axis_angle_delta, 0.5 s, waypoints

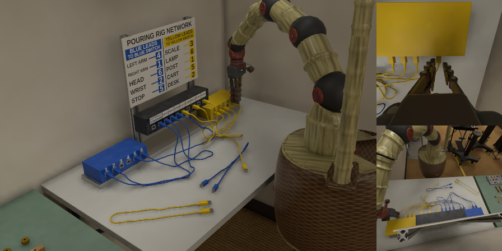R 538 -553 84, 0 0 -100, -24 -97 0, 21. Base. Camera -66 1212 864, 40 -80 -44, -90 -42 -6

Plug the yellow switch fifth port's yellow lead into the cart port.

position: -4.7 4.8 2.8; rotation: 0.00 0.00 1.00 20.5; gripper: 2.5
base: 0.0 0.0 0.0
